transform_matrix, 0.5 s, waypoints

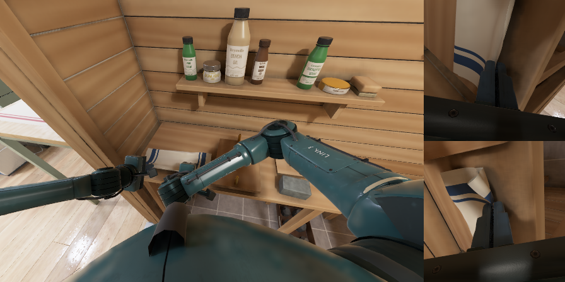R 414 -13 22, 65 -25 -72, -67 27 -69, 2. L 480 155 23, 65 -26 -72, -67 27 -70, 2. Base. Head -12 46. Camera 108 -17 513, 68 -15 -72, -21 -98 0
right matrix: -0.368 -0.668 0.647 0.414 -0.930 0.267 -0.254 -0.013 -0.003 -0.695 -0.719 0.022; gripper: 0.002
left matrix: -0.371 -0.665 0.648 0.480 -0.929 0.268 -0.256 0.155 -0.003 -0.697 -0.717 0.023; gripper: 0.002
base: 0.000 0.000 0.000
head: -0.210 0.802

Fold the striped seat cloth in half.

right matrix: -0.376 -0.692 0.616 0.401 -0.927 0.278 -0.253 -0.008 0.004 -0.666 -0.746 0.027; gripper: 0.000
left matrix: -0.372 -0.691 0.620 0.468 -0.928 0.275 -0.250 0.159 0.003 -0.668 -0.744 0.027; gripper: 0.000
